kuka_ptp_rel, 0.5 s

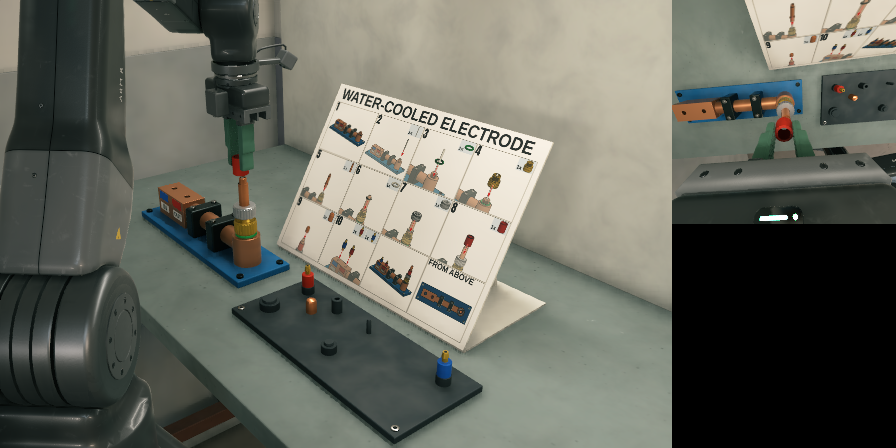R joints -39 36 76 0 68 48, 513 278 189, -1 0 -100, -17 -99 1, 23. Torso joints 489. Base. Camera -155 -508 555, 68 60 -42, 66 -75 0

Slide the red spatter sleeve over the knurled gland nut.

PTP_REL {A1 -0.01, A2 0.13, A3 0.12, A4 0.00, A5 -0.25, A6 0.01}
GRIP(0.9)
